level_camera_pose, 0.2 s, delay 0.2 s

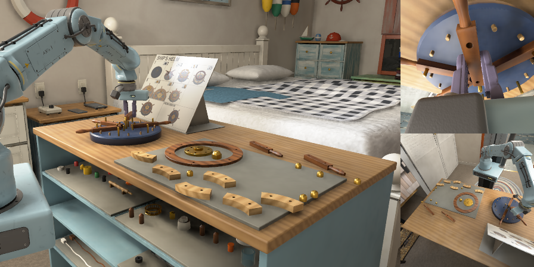R -264 266 1299, 0 100 1, 100 0 -4, 17. Base. Camera 332, 0 25 97, 100 -1 0
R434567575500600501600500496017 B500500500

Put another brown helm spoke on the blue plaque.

R434571575500600501600500496000
